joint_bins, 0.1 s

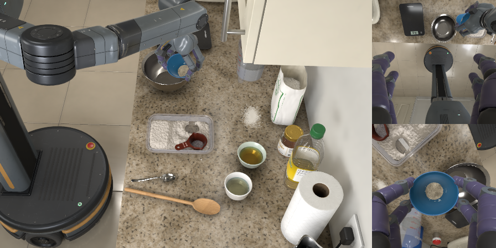R joints 100 36 -111 85 -80 70 80, 645 -73 1086, 6 8 -99, -83 56 0, 68, tips 22 -44 175, 22 43 176, -22 39 176, -22 -39 176. L joints 110 40 -77 90 -73 115 -35, 525 103 1440, 0 0 -100, 0 -100 0, 151, tips 22 88 176, 22 -88 176, -22 -88 176, -22 88 176. Torso joints 799. Camera 658 -1084 2087, 1 61 -79, 100 2 2

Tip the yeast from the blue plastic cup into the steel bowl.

126 132 130 136 125 118 134 91 128 128 128 128 128 128 128 128 128 128 128 128 128 128 128 128 128 128 128 255 128 128 128 128 128 128 128 128 128 128 128 128 128
